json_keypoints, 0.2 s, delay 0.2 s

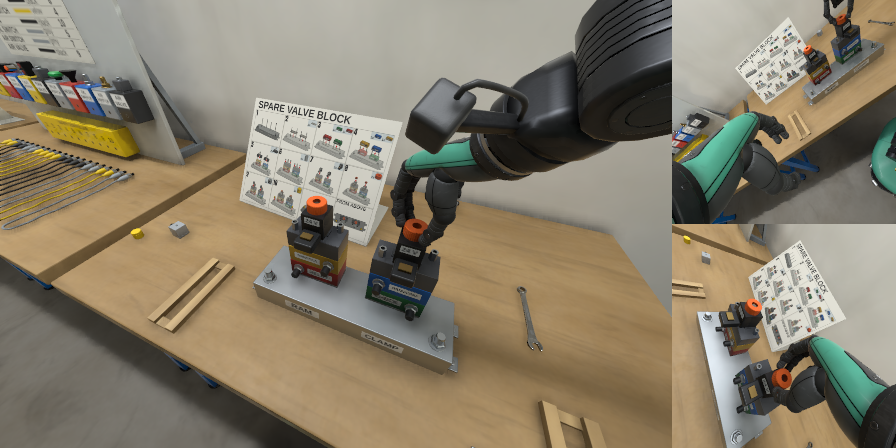R 405 -147 225, -1 -2 -100, 98 20 -1, 28, tips 13 26 124, 24 68 125, 6 71 126, -9 40 58, -22 40 53. L 269 329 303, -1 0 -100, -86 50 1, 55, tips 15 -12 124, 24 -81 125, 6 -82 126, -9 -40 66, -22 -39 59. Base. Camera 183 -11 429, 76 -10 -65, -11 -99 2
{"right": {"points": [406.1, -145.2, 345.1, 381.8, -152.4, 225.4, 429.1, -142.5, 224.9], "thumb": [13.3, 26.2, 124.1], "index": [23.7, 68.1, 125.1], "middle": [6.1, 70.9, 126.0], "ring": [-9.4, 39.8, 58.4], "little": [-21.8, 40.3, 52.8]}, "left": {"points": [269.5, 329.0, 422.8, 236.4, 347.9, 303.1, 300.7, 310.4, 302.6], "thumb": [14.9, -11.8, 124.2], "index": [23.6, -80.8, 125.1], "middle": [5.9, -81.7, 125.5], "ring": [-9.4, -39.8, 65.8], "little": [-21.6, -39.3, 59.1]}, "base": [0.0, 0.0, 0.000]}

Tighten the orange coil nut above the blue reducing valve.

{"right": {"points": [404.7, -149.8, 345.3, 390.3, -179.6, 225.4, 420.0, -121.1, 225.2], "thumb": [14.3, 17.0, 124.1], "index": [23.6, 76.5, 125.1], "middle": [6.1, 78.2, 124.9], "ring": [-9.4, 39.8, 61.9], "little": [-21.8, 40.0, 55.8]}, "left": {"points": [269.8, 329.1, 422.7, 236.6, 348.1, 303.0, 301.0, 310.5, 302.4], "thumb": [14.8, -11.4, 124.2], "index": [23.6, -81.4, 125.1], "middle": [6.0, -82.1, 125.5], "ring": [-9.4, -39.9, 65.3], "little": [-21.5, -39.3, 59.1]}}
